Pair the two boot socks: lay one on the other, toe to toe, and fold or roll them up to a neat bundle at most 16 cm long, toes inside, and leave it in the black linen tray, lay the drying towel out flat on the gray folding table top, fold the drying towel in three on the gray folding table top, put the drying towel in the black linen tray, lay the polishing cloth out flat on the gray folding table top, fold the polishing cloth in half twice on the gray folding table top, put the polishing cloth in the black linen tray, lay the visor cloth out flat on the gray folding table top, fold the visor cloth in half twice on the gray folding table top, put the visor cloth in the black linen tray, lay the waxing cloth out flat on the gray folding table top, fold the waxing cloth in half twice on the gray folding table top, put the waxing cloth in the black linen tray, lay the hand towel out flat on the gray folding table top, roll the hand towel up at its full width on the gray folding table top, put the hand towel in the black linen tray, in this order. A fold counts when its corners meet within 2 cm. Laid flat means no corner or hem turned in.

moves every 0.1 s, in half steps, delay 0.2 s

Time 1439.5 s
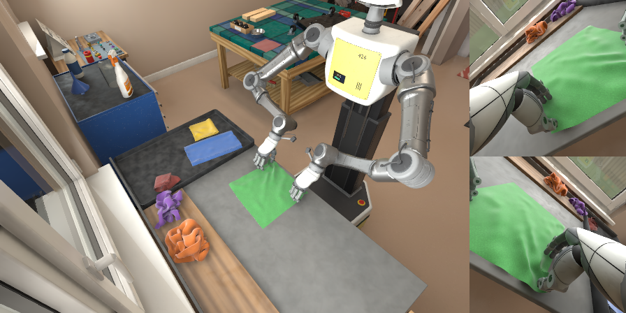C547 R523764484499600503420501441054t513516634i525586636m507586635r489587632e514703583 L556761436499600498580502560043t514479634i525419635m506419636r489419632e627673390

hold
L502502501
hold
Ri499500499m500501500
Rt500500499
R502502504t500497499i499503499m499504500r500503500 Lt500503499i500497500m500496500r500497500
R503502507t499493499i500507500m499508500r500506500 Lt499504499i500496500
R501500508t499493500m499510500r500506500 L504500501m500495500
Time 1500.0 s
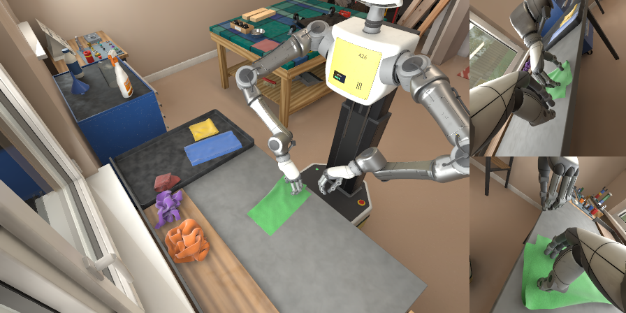C547 R550764449498600499548500412053t513516634i525585635m506585635r489584631e502670538 L584748430476594477596519477006t517461634i525439636m506438635r489438631e663653381

Rt502526492i499484497m500490499r500495500
Rt499506499i500493499m500493500r500492500
Rt497491505i501500501m500496501r500490500
R499500504t496489505i501502502m500498501r500494500
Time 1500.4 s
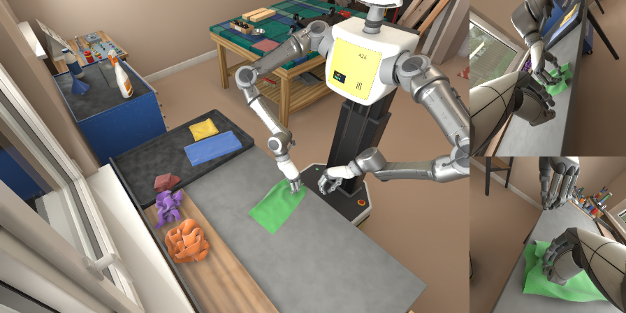C547 R549765449498600499548500412003t519551626i523565632m506574633r489579631e502670539 L584748430476594477596519477006t517461634i525439636m506438635r489438631e663653381

R497500508t497487504i501506502m500502501r500500501
R498500510t497483504i501510502m500506501r500506500
Rt497483503i501511502m500507501r500508500
Rt497485502i500510501m500506501
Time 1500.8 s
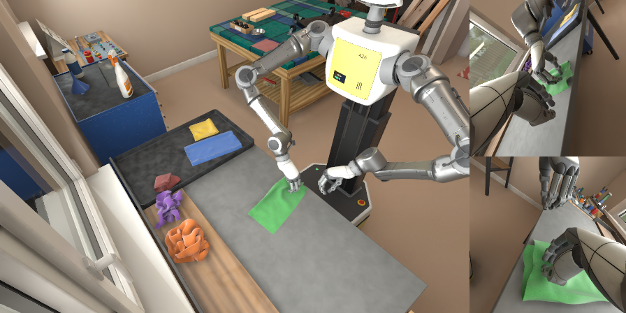C547 R549765450498600499548500412012t517541631i524566634m506571634r489571631e502670539 L584748430476594477596519477006t517461634i525439636m506438635r489438631e663653381

R500502503t498488501i500509501
Rt498491501i500508501m500503501
Rt499497501i500504501m500501501r500499500
R498504506t501504501i500497501m500496501r500496500
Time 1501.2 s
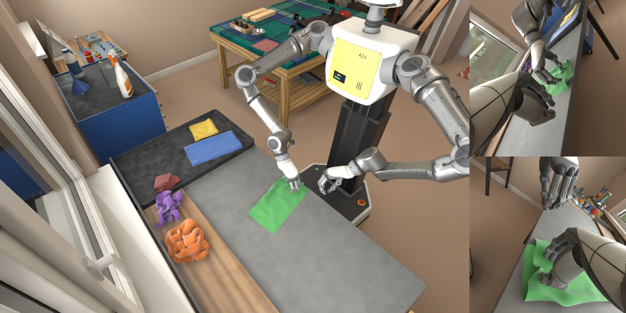C547 R549765450498600499548500412036t514525634i525576635m506578635r489579631e502670540 L584748431476594477596519477006t517461634i525439636m506438635r489438631e663653381

R497504508t501505500i500496500m500495500
R499504509t500506499i500497499m500498499r500495500
R500504507t502520495i499489497m500494498r500495500
Rt503530490i499484495m500492497
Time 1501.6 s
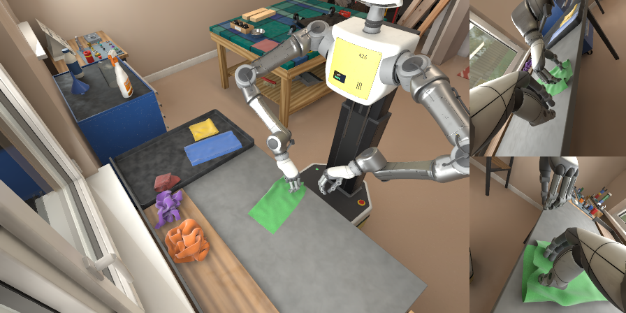C547 R548764451498600499548500412035t514525635i525577636m506576636r489576631e501670540 L584748430476594477596519477006t517461634i525439636m506438635r489438631e663653381

R500502503t502526492i499486497
Rt500511497i500493499r500497500 L500498503
Rt498496503i500500501m500499501r500496500
Rt497492504i500502501r500495500
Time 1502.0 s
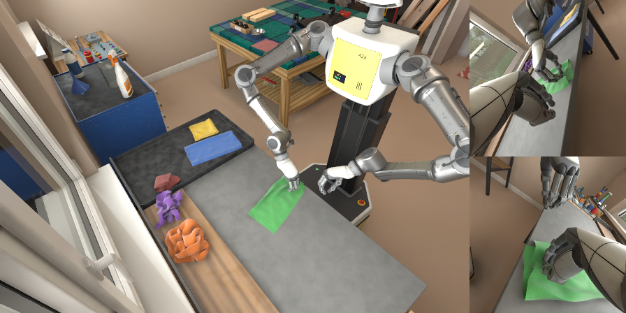C547 R548765451498600499548500412000t519550627i524562632m506568633r489571631e501670540 L584748430476594477596519477006t517461634i525439636m506438635r489438631e663653381

Rt497491504i500503502m500500502r500496500
Rt498492503r500497500
Rt498494502i501503501r500498500
Ri501502501m500500501r500498500
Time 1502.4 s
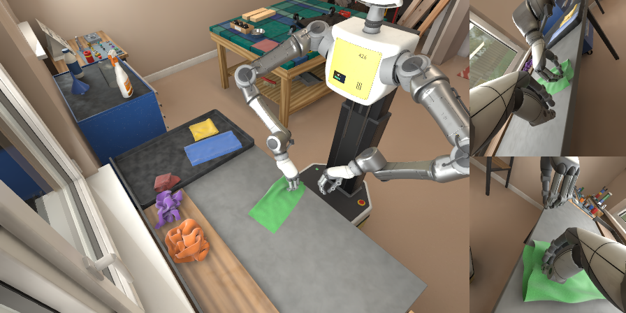C547 R548765451498600499548500412004t518544631i524563633m506567634r489566631e501670540 L584748431476594477596519477006t517461634i525439636m506438635r489438631e663653381

Rt499495502i501502501r500498500
Ri500502501
Rt499500500i500499500m500499500
Rt500506498i500496499m500497499r500499500
Rt500508497i499494498m500496499
Rt500508497
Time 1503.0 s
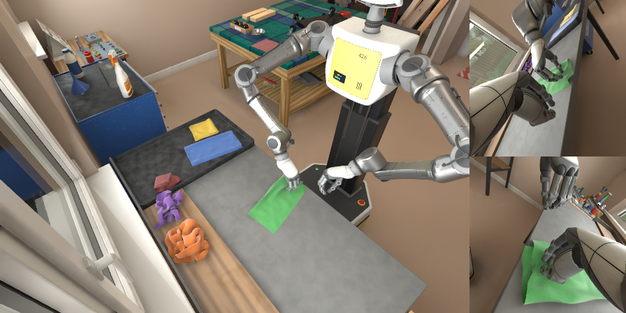C547 R548765451498600499548500412008t517541633i524565635m506566635r489562631e501670540 L584748430476594477596519477006t517461634i525439636m506438635r489438631e663653381

Rt500505499r500499500
Rt499503500
Rt499502500i500498500m500499500
Rt499503499i500497500r500499500
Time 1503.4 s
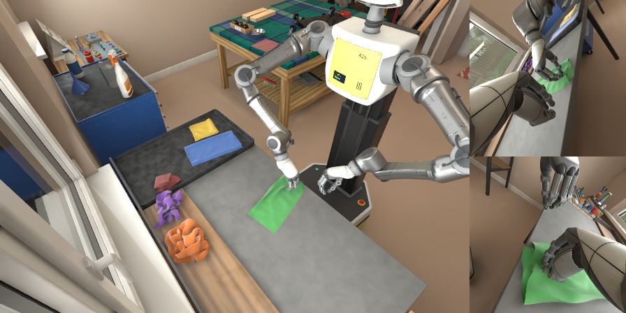C547 R548765451498600499548500412000t518548631i524560633m506563634r489561631e501670540 L584748430476594477596519477006t517461634i525439636m506438635r489438631e663653381

Rt499503499m500498500r500498500
Rt499504499i500497499
Rt499504499i500496499m500498500
Rt499504499r500499500
Rt499504498r500499500
Rt500505498i499496499m500499500r500498500
Rt500505498m500499500
R500498503t500505499
R500496503t500505499
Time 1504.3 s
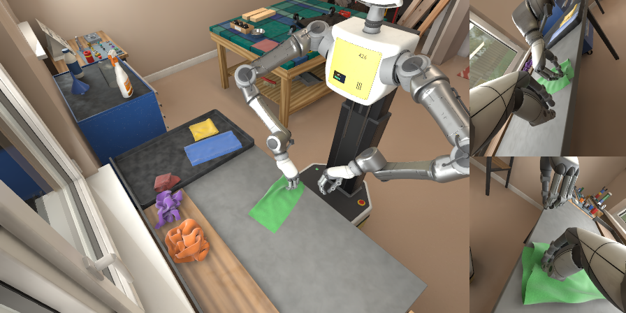C547 R548765451498600499548500412000t518549631i524559634m506559634r489557631e501670540 L584748430476594477596519477006t517461634i525439636m506438635r489438631e663653381

R500490503t500505498i500495498m500499500
R500484503t500506498r500499500
R500482503t500506498
R499482504t500505498m500499500
R500500503t499493502i500502501m500501501r500498500
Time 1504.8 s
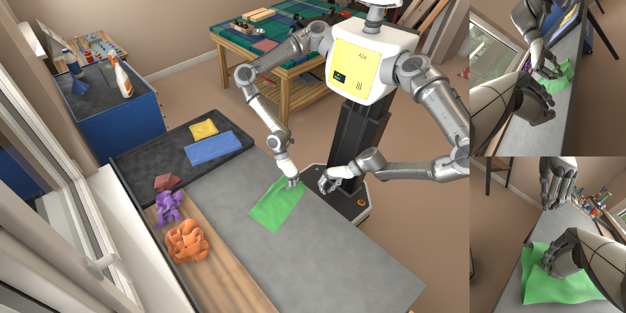C547 R548763451498600499548500412000t519549632i525559634m506558634r489557631e501669541 L584748430476594477596519477006t517461634i525439636m506438635r489438631e663653381

Rt499497502i500499501m500498501r500495500
Rt499497502i500498501m500497501
Rt500501501i500496500r500501500
Rt500500501i500497500m501500500
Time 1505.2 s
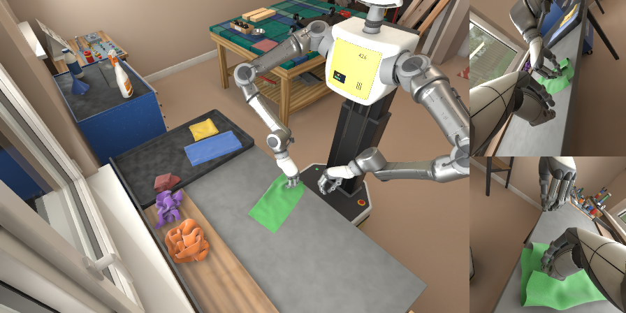C547 R548763451498600499548500412000t518545633i525560635m506559635r489554632e501668541 L584748431476594477596519477006t517461634i525439636m506438635r489438631e663653381

Rt500503499i499498499m500500499
R500492503t500500499i500501500m500503500r500504500
R500486503t499492499i500508500m500509500r500509500
R500482503500498500500t498485500i501512500m500514501r500511500
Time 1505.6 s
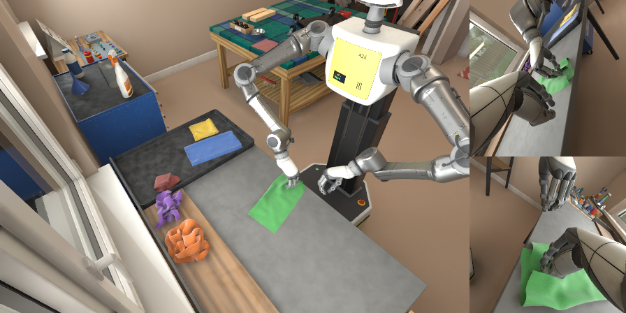C547 R548763451498600499548500412000t518545635i525557635m507556635r489555632e501668541 L584748430476594477596519477006t517461634i525439636m506438635r489438631e663653381

R502480504500496500500t498486500i500512500m500512500r500514500
R499480512500492500500
R495482518500490500500t499496500
R492486521500492500500
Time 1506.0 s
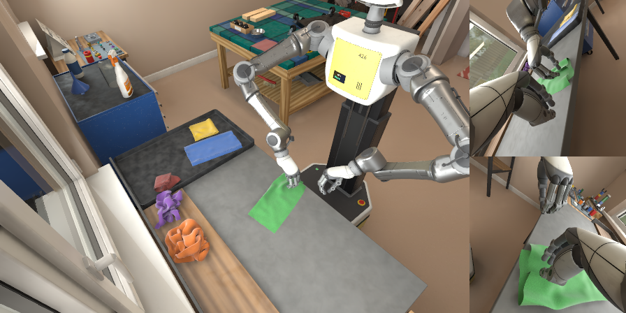C547 R548759452498600499549500413019t516533634i525568635m507569635r489567631e500665540 L584748430476594477596519477006t517461634i525439636m506438635r489438631e663653381

R492492521500494500500
R494496515500496500500
hold
hold
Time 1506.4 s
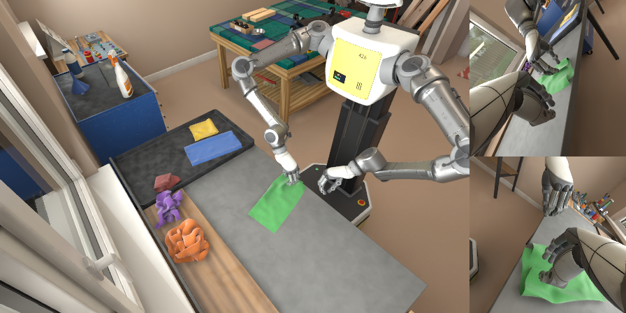C547 R546757455497600499554500416026t515529634i525571635m506571635r489572631e498659541 L584748430476594477596519477006t517461634i525439636m506438635r489438631e663653381

hold
R500502503
R500508503500498500500
R501514506
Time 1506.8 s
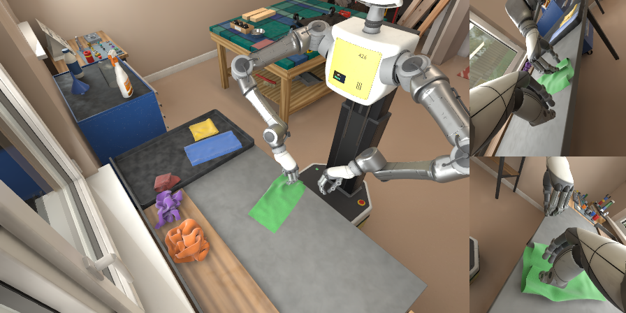C547 R546757456497600499555500416026t515529634i525571635m506571635r489572631e498659541 L584748430476594477596519477006t517461634i525439636m506438635r489438631e663653381

R501518506
R501520506
R499520504500498500500
R498516503
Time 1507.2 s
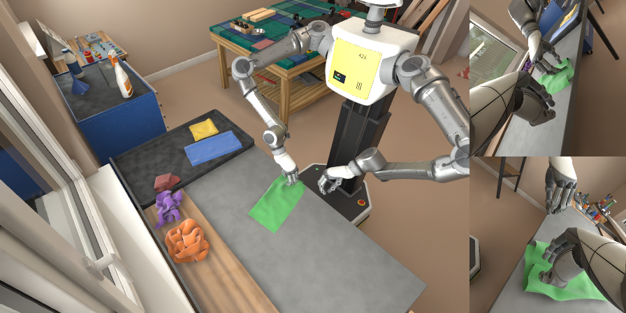C547 R546760456497600499555501417026t515529634i525571635m506571635r489572631e498660541 L584748430476594477596519477006t517461634i525439636m506438635r489438631e663653381

R498510503
hold
hold
hold
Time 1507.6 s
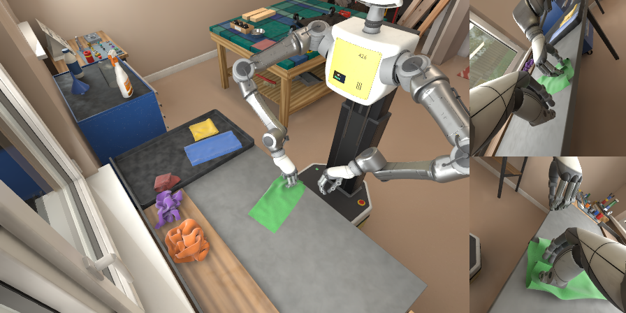C547 R545763456498600499556501417026t515529634i525571635m506571635r489572631e499662540 L584748430476594477596519477006t517461634i525439636m506438635r489438631e663653381

Rt500503500i500497500m500497500r500496500
Rt501504500i500495500m500496500r500495500
Rt501504500i500495500m500496500r500495500
Rt501504500i500495500m500496500r500495500
Ri500495500m500496500r500495500
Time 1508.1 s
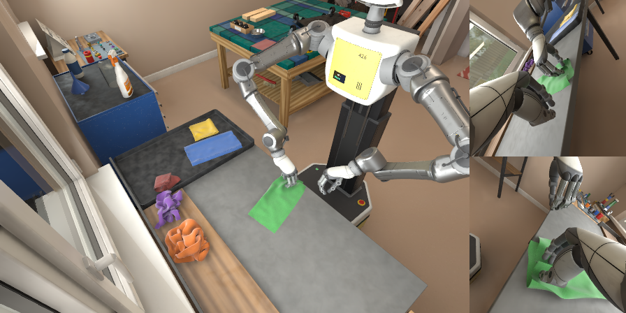C547 R545764456497600499556501417021t515531634i525569635m506569635r489569631e499662541 L584748430476594477596519477006t517461634i525439636m506438635r489438631e663653381

Rt500503500i500495500m500496500r500495500
Rt500503500i500495500m500496500r500495500
Rt500503500i500495500m500496500r500495500
Rt500503500i500494500m500495500r500495500
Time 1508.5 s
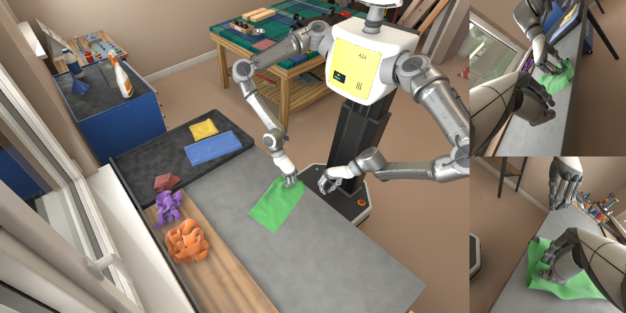C547 R545764456497600499556501417012t516535634i525563636m506564635r489563631e499662541 L584748430476594477596519477006t517461634i525439636m506438635r489438631e663653381

Rt501503500i500494499m500495500r500494500
Rt501503500i500494499m500495500r500494500
Rt501504500i500495499m500495500r500494500
Rm500495500
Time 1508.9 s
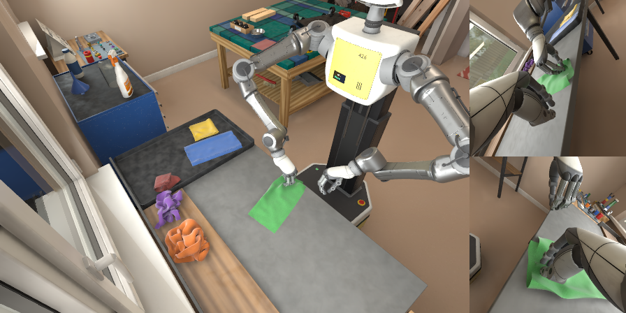C547 R545764456497600499556501417002t517539634i525556636m506559635r489557632e499662541 L584748430476594477596519477006t517461634i525439636m506438635r489438631e663653381

Rt501505500m500495500
Rt501506500
R500500503t501505499
Rt501507498i498496499m500496498
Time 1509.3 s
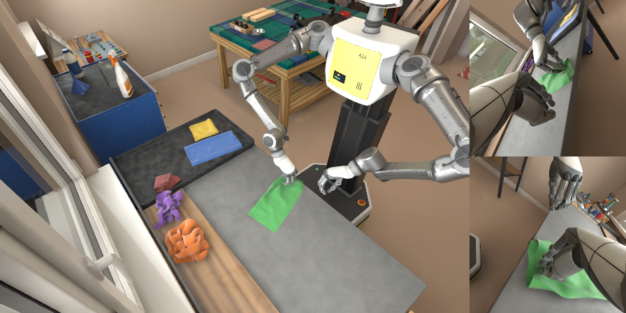C547 R545764456497600499556501417000t517539635i526554635m507554636r489551632e499662541 L584748430476594477596519477006t517461634i525439636m506438635r489438631e663653381

Rt501512496i498493497m499495497
Rt502514495i498492497m499494497
Rt502515495
Rt502515496
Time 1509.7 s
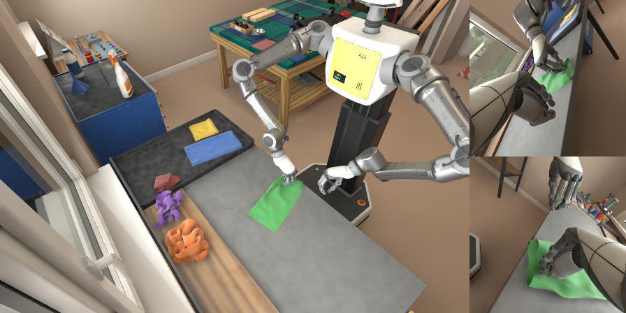C547 R545764456497600499556501417000t517539635i525553635m507553636r489551632e499662541 L584748430476594477596519477006t517461634i525439636m506438635r489438631e663653381

Rt502516495
Rt502518494i497492497m500494497
Rt502519494
Rt502519494
Rt502519494
Rt502519494
Rt502519494
R500498503t502519494
R500494503t502519493
R500490503t502519493
R500486503t502519493
